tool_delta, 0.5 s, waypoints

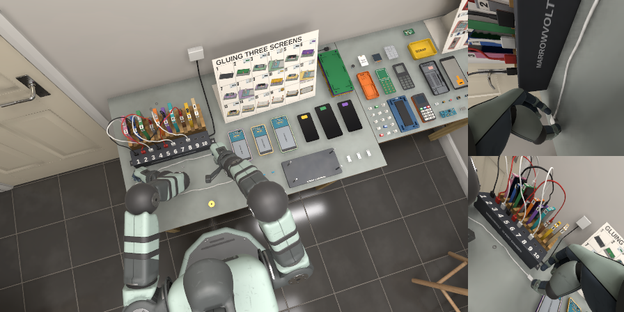R -46 1111 297, -13 99 -5, -36 0 93, 11, tips 12 22 104, 13 55 105, 5 37 62, -8 34 56. L -352 1240 226, -47 81 -35, 63 3 -78, 12, tips 13 -22 104, 12 -57 106, 5 -37 62, -8 -34 55. Base. Camera 1253, 2 96 26, 100 -2 0

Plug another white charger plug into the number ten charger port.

R500500500t500500500i500500500m500500500r500500500 L501500503500500500498t500498500i500504500m500500500r500500499 B500500500
